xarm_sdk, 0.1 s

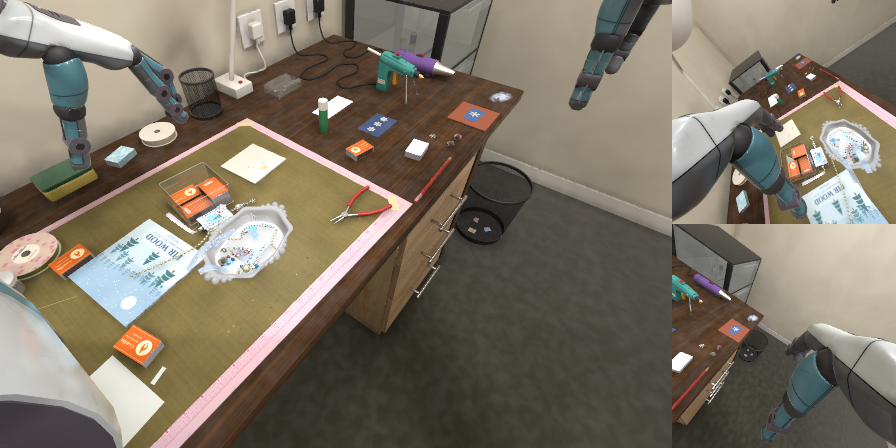R 837 57 251, 0 0 -100, 100 0 0, 119, tips 21 -13 152, 30 130 154, 6 130 155. L 393 521 206, 0 0 -100, -100 0 0, 119, tips 21 13 152, 30 -130 154, 6 -130 154. Camera 240 48 475, 53 41 -74, 61 -79 0
right.set_servo_cartesian([836.9, 56.6, 251.4, 180.0, 0.0, 90.0])
right.set_gripper_position(850)
right.move_thumb(21.3, -13.4, 152.0)
right.move_index(30.0, 129.5, 153.6)
right.move_middle(5.7, 130.2, 154.5)
left.set_servo_cartesian([392.9, 521.0, 205.6, 180.0, 0.0, -90.0])
left.set_gripper_position(850)
left.move_thumb(21.4, 13.5, 151.9)
left.move_index(29.9, -129.6, 153.6)
left.move_middle(5.7, -130.1, 154.5)

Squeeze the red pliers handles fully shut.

pass
